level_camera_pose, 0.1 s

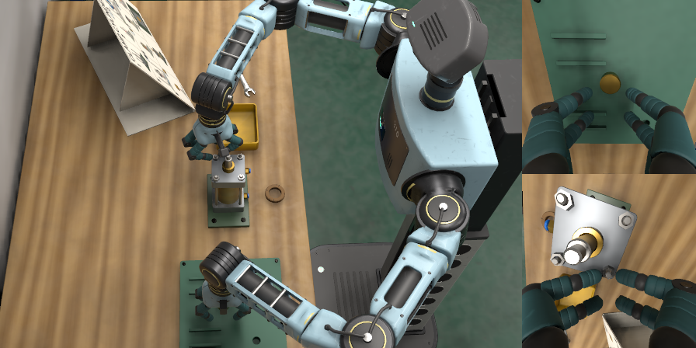R -48 1302 887, 0 100 0, -94 0 -35, 14, tips 19 -15 109, 19 15 109, -19 15 109, -19 -15 109. L -15 1390 545, 0 100 1, 100 0 6, 41, tips 18 29 131, 19 -29 131, -19 -28 131, -19 29 131. Base. Camera 1447, 4 84 54, 100 -5 0
R488825472500600500406500465014t500500500i500500500m500500500r500500500 L496847386500600501600500506041t500500500i500500500m500500500r500500500 B500500500

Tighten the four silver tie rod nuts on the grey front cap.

R488826472500600500406500465014t500499500 L496847387500600501600500506041
